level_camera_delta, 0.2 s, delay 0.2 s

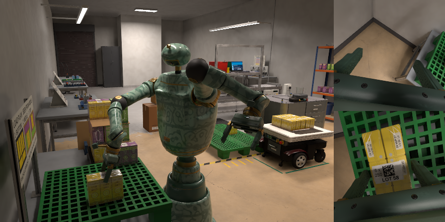R -305 572 1112, -31 94 -14, -39 1 92, 90. L 269 324 893, -51 66 -56, -74 0 67, 110. Base. Camera 838, 0 22 98, 100 0 0

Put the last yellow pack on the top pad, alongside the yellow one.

R500505501500500500473 L500500500
